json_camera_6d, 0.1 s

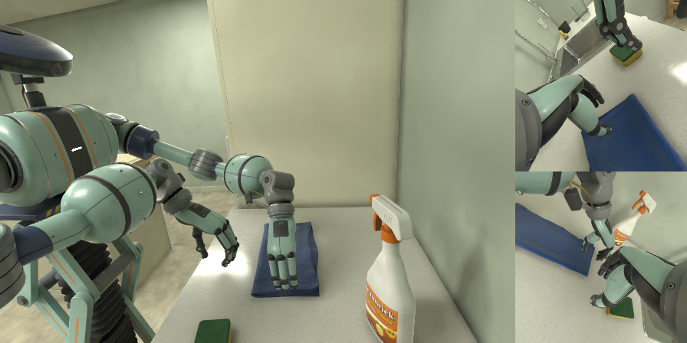R -94 188 639, 10 94 32, 96 0 -28, 45, tips 15 17 124, 21 76 125, 4 76 125, -12 77 121. L 57 245 659, 16 92 35, 10 -37 92, 45, tips 15 -17 124, 21 -77 126, 4 -77 125, -13 -77 121. Camera 1401, -12 -94 -31
{"right": {"position": [-0.094, 0.188, 0.639], "rotation": [0.266, -0.337, 0.903, 0.959, -0.003, -0.283], "gripper": 0.045, "thumb": [0.015, 0.017, 0.124], "index": [0.021, 0.076, 0.125], "middle": [0.004, 0.076, 0.125], "ring": [-0.012, 0.077, 0.121]}, "left": {"position": [0.057, 0.245, 0.659], "rotation": [-0.983, 0.112, 0.148, 0.097, -0.370, 0.924], "gripper": 0.045, "thumb": [0.015, -0.017, 0.124], "index": [0.021, -0.077, 0.126], "middle": [0.004, -0.077, 0.125], "ring": [-0.013, -0.077, 0.121]}}

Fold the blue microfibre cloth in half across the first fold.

{"right": {"position": [-0.094, 0.188, 0.639], "rotation": [0.266, -0.337, 0.903, 0.959, -0.003, -0.283], "gripper": 0.045, "thumb": [0.015, 0.017, 0.124], "index": [0.021, 0.076, 0.125], "middle": [0.004, 0.077, 0.125], "ring": [-0.012, 0.077, 0.121]}, "left": {"position": [0.059, 0.265, 0.664], "rotation": [-0.985, 0.104, 0.138, 0.091, -0.370, 0.924], "gripper": 0.045, "thumb": [0.015, -0.016, 0.124], "index": [0.021, -0.078, 0.126], "middle": [0.004, -0.077, 0.125], "ring": [-0.013, -0.078, 0.121]}}
